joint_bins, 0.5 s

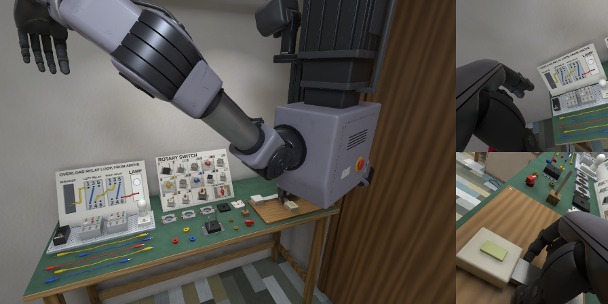R joints -13 41 108 76 -79 -59, 322 -341 35, -15 5 -99, 34 94 0, 18, tips 15 23 124, 22 69 126, 5 44 74, -11 40 66, -27 38 59. L joints 12 129 59 -45 86 156, 371 564 739, 0 0 -100, -100 0 0, 96, tips 15 12 123, 26 -105 124, 5 -106 125, -16 -106 122, -40 -102 103. Torso joints 697. Base. Camera -294 642 746, 70 -62 -35, -66 -75 1

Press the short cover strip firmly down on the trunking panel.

128 128 128 128 128 128 0 129 139 125 127 116 124 128 128 125 128 128 126 128 128 126 128 128 128 128 128 128 255 128 128 128 128 128 128 128 128 128 128 128 128 128 128 128 128 128 128 128
